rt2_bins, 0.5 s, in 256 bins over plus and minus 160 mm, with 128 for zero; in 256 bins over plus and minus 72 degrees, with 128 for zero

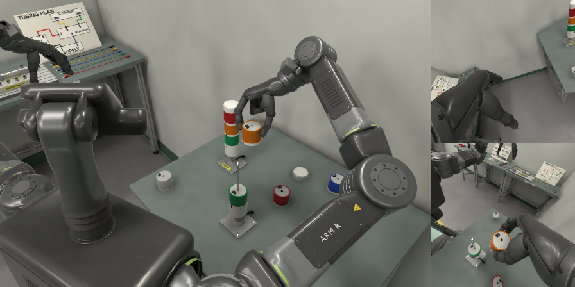R 461 -73 288, -37 3 -93, 9 100 0, 44, tips 15 14 125, 24 73 125, 6 73 126, -10 43 56, -22 41 51. L 337 502 359, 0 0 -100, -100 0 0, 96, tips 15 12 123, 21 -106 124, 4 -106 125, -13 -107 122, -28 -104 102. Base. Camera -108 -324 732, 66 42 -62, 50 -86 -5

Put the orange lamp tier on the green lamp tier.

0 98 126 130 129 128 149 177 128 128 128 128 128 128 128 128 128 128 128 128 128 128 128 128 128 128 128 128 128 0 128 128 128 128 128 128 128 128 128 128 128 128 128 128 128 128 128 128
